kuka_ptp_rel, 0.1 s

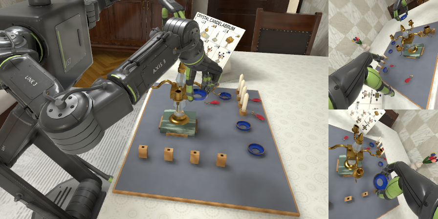R joints 81 40 -65 100 84 -73 4, 508 -88 254, 0 0 -100, 59 81 1, 48, tips 15 15 124, 24 79 125, 6 77 125, -11 43 56, -22 42 51. L joints 88 99 -70 117 116 -62 -23, 379 364 298, 13 -11 -98, -76 63 -18, 96, tips 15 12 123, 24 -106 124, 6 -106 126, -10 -40 66, -22 -39 60. Torso joints 393. Base. Camera 503 -746 616, -12 83 -54, 99 15 1

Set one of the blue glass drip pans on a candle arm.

R: PTP_REL {A1 -0.37, A2 -0.08, A3 -0.15, A4 2.18, A5 -0.11, A6 0.25, A7 0.55}
R: GRIP(33.3)
L: PTP_REL {A1 -0.25, A2 0.19, A3 -0.41, A4 0.19, A5 -0.07, A6 0.58, A7 -0.29}
SET_torso({t1 3.1})
